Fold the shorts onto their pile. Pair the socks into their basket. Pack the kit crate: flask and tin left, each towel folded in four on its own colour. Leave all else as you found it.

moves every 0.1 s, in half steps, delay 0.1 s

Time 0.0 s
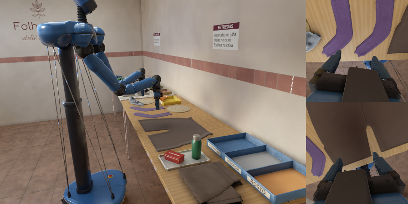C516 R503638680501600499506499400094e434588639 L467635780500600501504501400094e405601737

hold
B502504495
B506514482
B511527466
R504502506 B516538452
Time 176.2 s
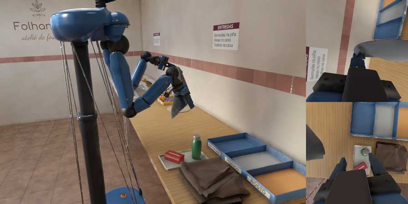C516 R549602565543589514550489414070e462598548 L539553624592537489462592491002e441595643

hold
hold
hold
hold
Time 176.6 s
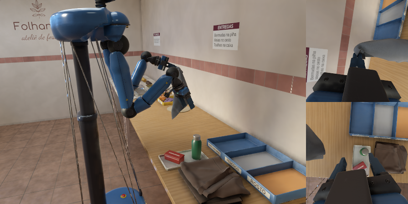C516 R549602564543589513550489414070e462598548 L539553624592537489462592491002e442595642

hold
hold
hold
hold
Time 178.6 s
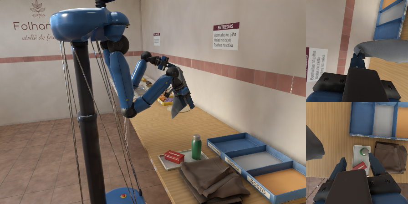C516 R549602565543589513550489414070e462598548 L539553624592537489463592491002e442595642

hold
hold
hold
hold
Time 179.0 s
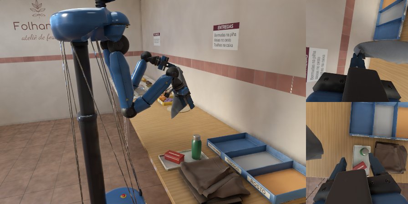C516 R549602565543589513550489414070e462598548 L539553624592537489463592491002e442595643

hold
hold
hold
hold
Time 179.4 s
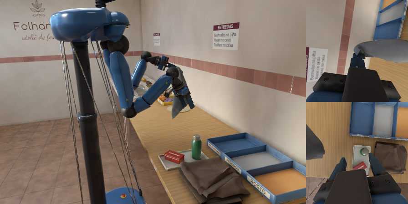C516 R549602565543589513550489414070e462598548 L539553624592537489463592491002e442595643

hold
hold
hold
hold
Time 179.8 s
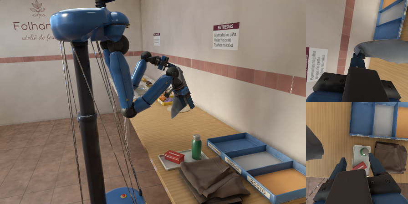C516 R549602565543589513550489414070e462598548 L539553624592537489463592491002e442595643

hold
hold
hold
hold
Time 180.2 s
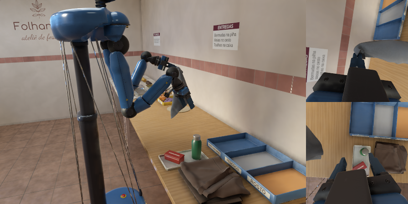C516 R549602565543589513550489414070e462598548 L539553624592537489463592491002e442595643

hold
hold
hold
hold
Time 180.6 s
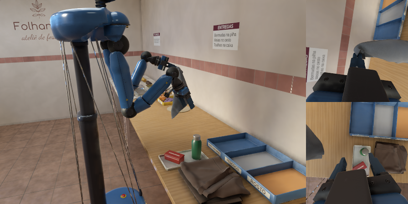C516 R549602565543589513550489414070e462598548 L539553624592537489463592491002e442595643

hold
hold
hold
R502502498502502498505 L499496514500498500500
R506504496504502494500 L500494528500496500500
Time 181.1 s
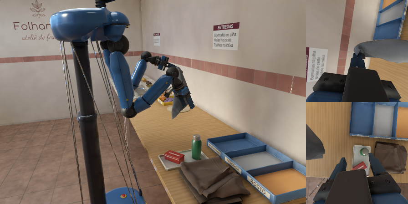C516 R549602565543589513550489414070e462598548 L539553624592537489463592491002e442595643

R510506493504504492500 L502492538502494498500
R511508491506506492507 L503492546502492498500
R511512491507506490500 L503490552502490498500
R513514489507506488500 L504488556502490498500
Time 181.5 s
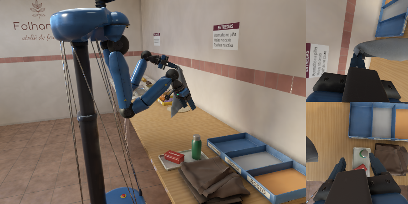C516 R552603563547587516547490412077e459598547 L540551632593536494463593490002e442595644

R517514489509506487500 L506488561502488500500
R517514487509508487504 L506488565502488500500
R517514485509508487500 L508486569502488498500
R517514487511508487500 L510484571502488498500
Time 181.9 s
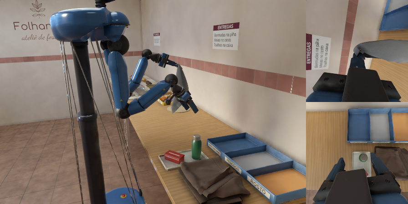C516 R555607561556581518542491409081e453598547 L541549645593536502465593489002e445594647

R515512487511508487500 L510484569502488498500
R515512487509508487505 L508484567502488498500
R515512487509506487500 L506486566502488498500
R515512489507506486500 L504488562500490498500
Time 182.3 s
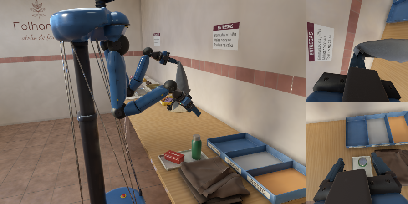C516 R559610558565573521535495407086e447598547 L543545661593535511467593487002e449593651

R513512491507506488500 L504488556500490498500
R510510493507506490504 L505490548502490500500
R508508493506506492500 L506492538502492500500
R506506492504504494500 L504494528
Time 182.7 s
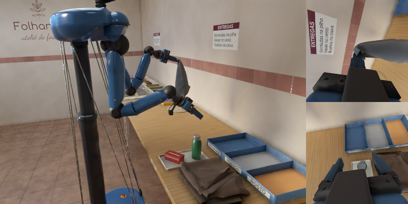C516 R562612556572566522531497405090e444598547 L544543673592534518468594485002e452592655

L501496514500498498500
L500498504
hold
hold
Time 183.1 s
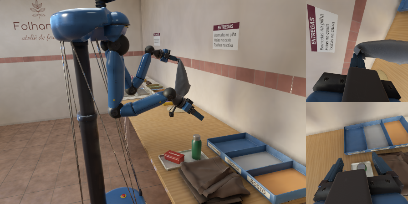C516 R563613555574564522529498404090e443598548 L545542677592533520469594485002e453591657

hold
R500502500 L500502500
R500512500e500512500 L500512500e502512500
R500528500e500530500 L500528500e504528500
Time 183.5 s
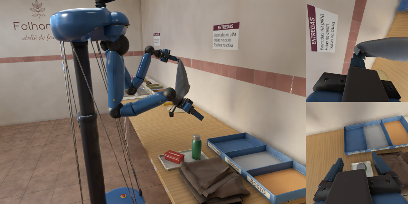C516 R563613555574564521529498404090e443598548 L545542677592533520469594485002e453591657

R500542500e500540500 L500540500e500540500
R500550500e496540500 L500550500e492544497
R500548500e496540500 L500548500e492544497
R500542500e498540500 L498544500e496542500
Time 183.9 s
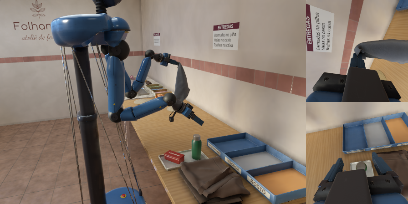C516 R563622555574564522529498404090e442605548 L545551677592533520469594485002e452599656

R500538500e500540500 L498540500e502540500
R500538500e500540500 L500538500e504540500
R500538500e500540500 L500538500e504538500
R500540500e498540500 L500540500e502540500
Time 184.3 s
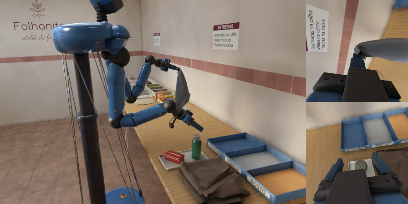C516 R563632555574564522529498404090e442614548 L545561677592533520469594485002e452609656

R500538500e500540500 L500538500e504540500
R498530500e502542500 L498530500e512536503
R500516500e502528500 L498516500e514524503
hold
